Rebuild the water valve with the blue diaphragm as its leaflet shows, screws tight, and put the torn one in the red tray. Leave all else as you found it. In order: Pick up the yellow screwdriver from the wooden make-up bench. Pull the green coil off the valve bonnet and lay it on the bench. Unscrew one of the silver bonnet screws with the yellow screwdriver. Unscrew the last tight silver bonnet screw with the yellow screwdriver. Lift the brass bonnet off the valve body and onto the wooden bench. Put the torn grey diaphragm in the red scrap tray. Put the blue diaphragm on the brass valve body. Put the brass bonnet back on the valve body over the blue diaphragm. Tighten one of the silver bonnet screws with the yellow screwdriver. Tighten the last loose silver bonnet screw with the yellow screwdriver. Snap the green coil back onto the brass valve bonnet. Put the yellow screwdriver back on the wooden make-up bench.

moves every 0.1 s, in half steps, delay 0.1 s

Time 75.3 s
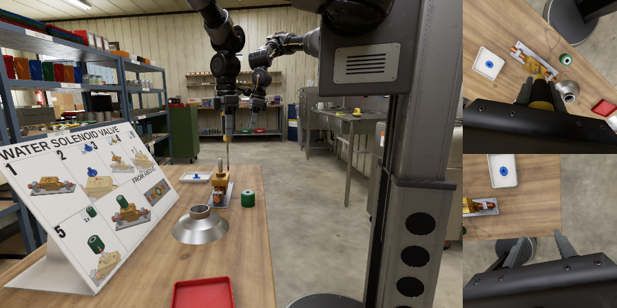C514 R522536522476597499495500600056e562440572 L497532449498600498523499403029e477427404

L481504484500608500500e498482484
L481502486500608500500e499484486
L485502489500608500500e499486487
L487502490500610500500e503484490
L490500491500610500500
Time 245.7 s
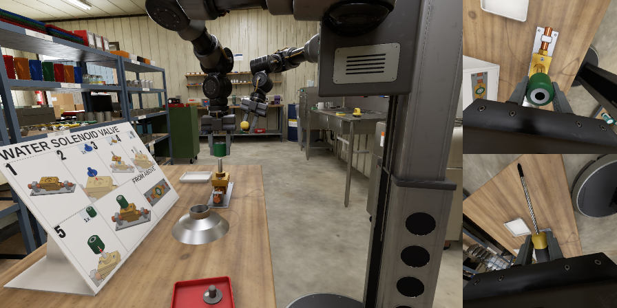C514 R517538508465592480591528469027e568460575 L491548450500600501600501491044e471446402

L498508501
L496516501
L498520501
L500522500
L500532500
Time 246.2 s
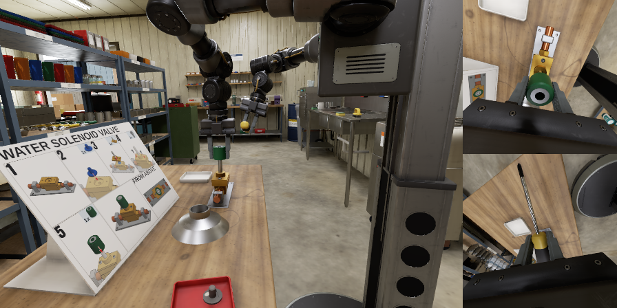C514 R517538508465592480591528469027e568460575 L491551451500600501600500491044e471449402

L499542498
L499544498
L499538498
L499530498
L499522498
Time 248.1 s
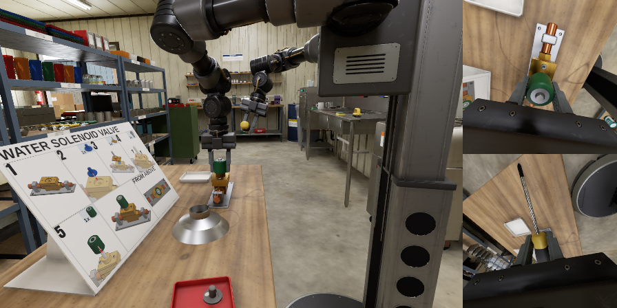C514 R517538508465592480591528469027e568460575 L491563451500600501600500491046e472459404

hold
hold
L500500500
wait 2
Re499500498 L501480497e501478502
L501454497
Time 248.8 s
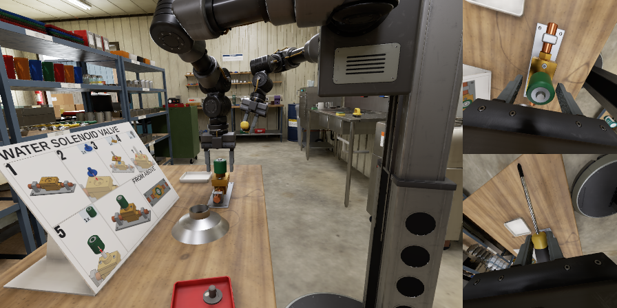C514 R517538508465592480591528469027e568460575 L491562451500600501600500491068e472458403

L500424496
L499406487500498500500
L491418456503484503500
R499500498500502500500 L482440423508468503500e475452411
R500504494496512495500 L478468401510460503500e471472389
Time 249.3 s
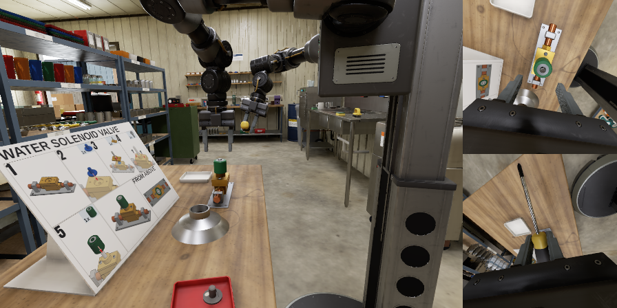C514 R517538508465592480591528469027e568460575 L490542445498600503600502499068e470444397

R502508488492526490500 L477486393510458503500e476488385
R503512486487540484500 L478496390510458503500
R503516486486550480500 L479496392510460504500
R503518486486554480500 L476494396510460504500
R505520485486556480500 L473492394510458504500
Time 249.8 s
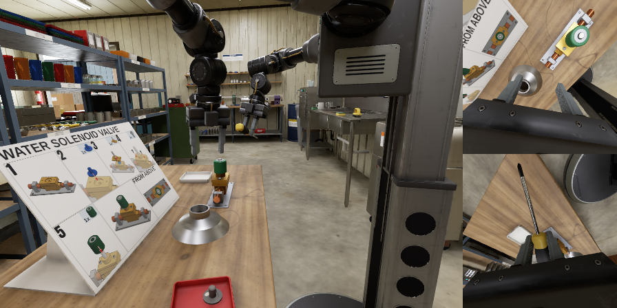C514 R518541505471594481578512439027e562460573 L483539416492599511593504537068e464440365

R504518483486558480500e463498482 L472494393510458503500e519500368
R506518483488558481500 L475494394510458503500e530500365
R507518484490558480500 L475492400510462503500e541506370
R507520484491558482500 L480492411508468503500e545508381
R502520484491558482500 L485494435506476504500
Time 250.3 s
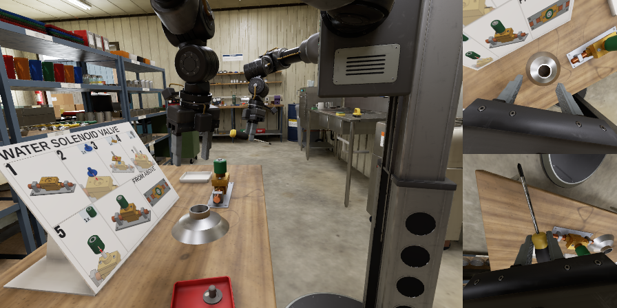C514 R519546501479596484536492407027e553461569 L476537388484597516573501569068e470441329

R502520484493558481500 L491496461503484503500
R504520488493560483500 L495498483
R503520486494560485500 L498500494
R505520485496560484500
R505520485496560484500 L502500499500498500500
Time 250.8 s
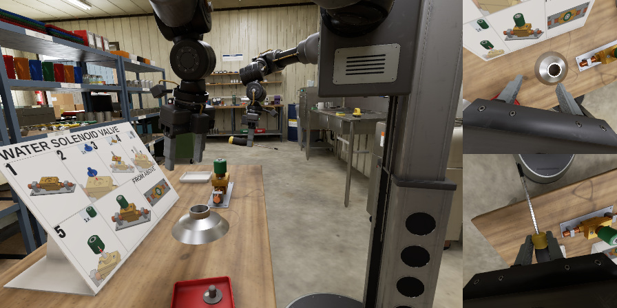C514 R520552497486598487480484403027e544464563 L474536381481597517566500576068e476443315

R502520484499560486500e466506473
R502518482499560487500e465506471 L500500500500500500500
R502518482500560489500e467508470
R504520483500562489500
R505520485502560488500
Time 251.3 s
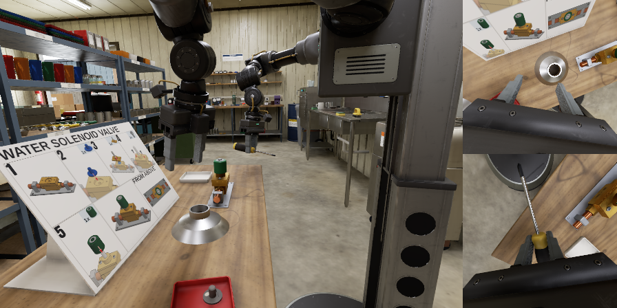C514 R520557492492599492430489430027e535467555 L474536381481597516565500576068e476443315

R505518485502560488500
R503518486503562490500
R502520484503562492500
R502520484504562494500e471502464
R503518486504558494500e468486463
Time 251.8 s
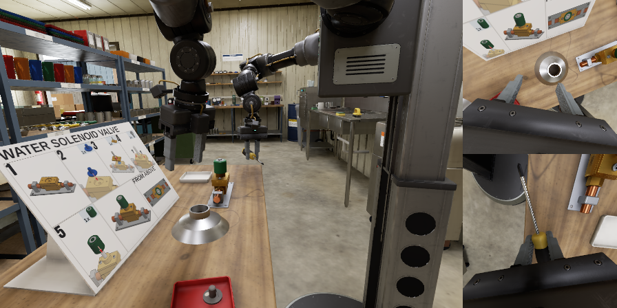C514 R521563488498600497402497480027e528471547 L474536381481597516565500576068e476443315

R502512488505544496500
R502510493503528497500
R501520497502514499500
R502538499
R500556500
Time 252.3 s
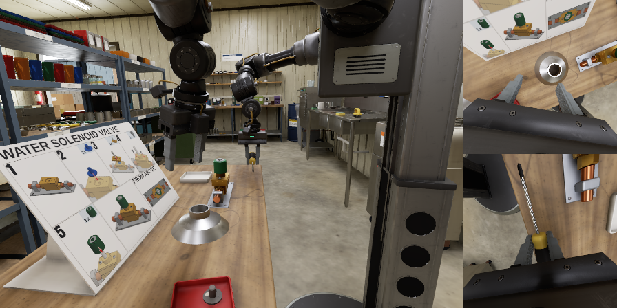C514 R522568486500600501400500509027e523472541 L474536381481597517565500576068e476443315

R498562501
R498552501e519552503
R500536500e514536503
R500522500
R502514499
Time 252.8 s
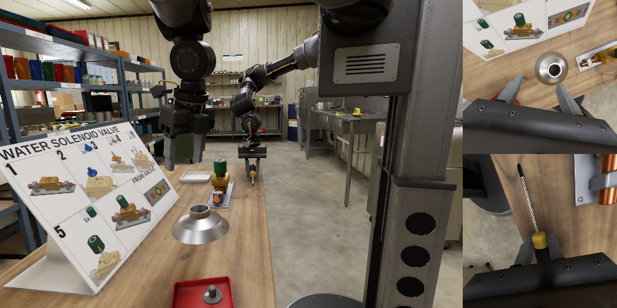C514 R521581486500600500400500509027e526484540 L474536381481597516565500576068e476443315

R502508499
R500502500
hold
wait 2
R500500500500500500523
hold
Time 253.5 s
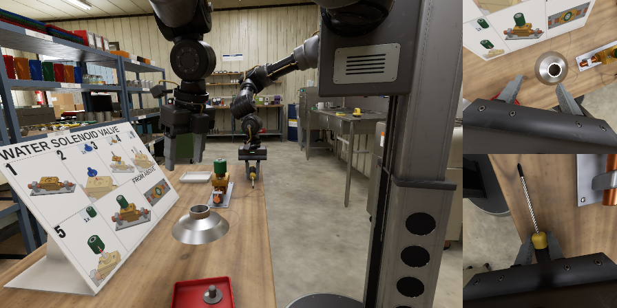C514 R521583486500600500400500509027e526485540 L474536381481597516565500576068e476443315

hold
hold
hold
hold
hold
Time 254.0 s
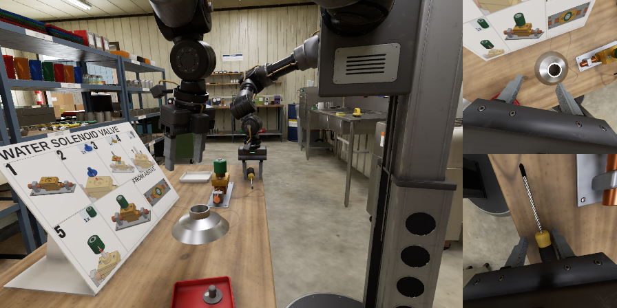C514 R521583486500600500400500509050e527485540 L474536381481597517565500576068e476443315

R500482500
R500460500
R502436499
R503420501
R500420500e483426505
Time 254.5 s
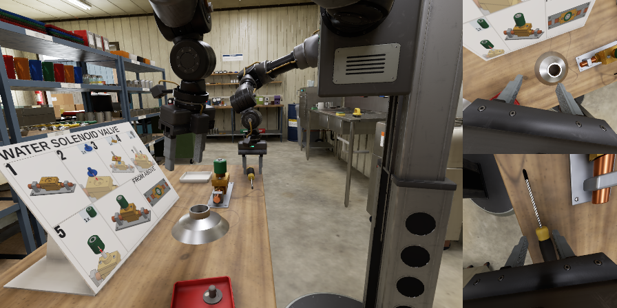C514 R522575486500600500400500509050e525480541 L474536381481597516565500576068e476443315

R500430500e480416497
R502448499e484434493
R502466499e493460498
R500484500
hold
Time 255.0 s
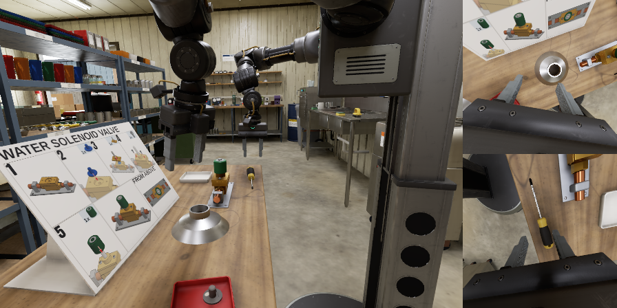C514 R522558486500600500400500509050e522463540 L474536381481597517565500576068e476443315

hold
hold
hold
hold
hold
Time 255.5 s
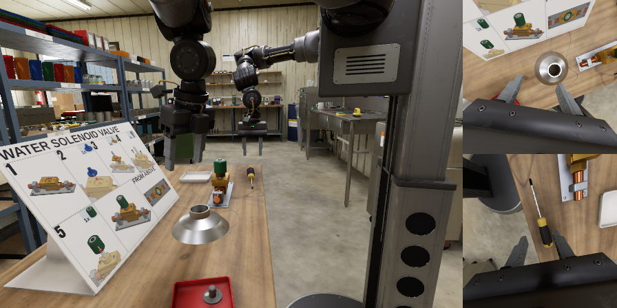C514 R522558486500600500400500509050e522462540 L474536381481597517565500576068e476443315

hold
hold
hold
hold
hold
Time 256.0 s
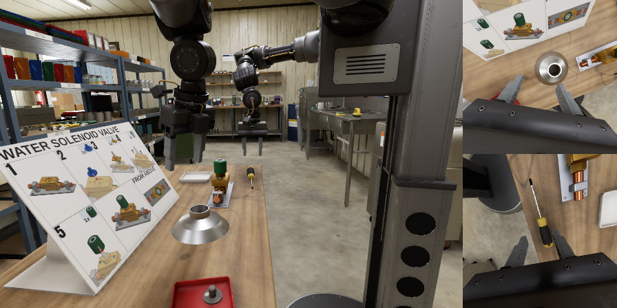C514 R522558486500600500400500509050e522462540 L474536381481597516565500576068e476443315

done
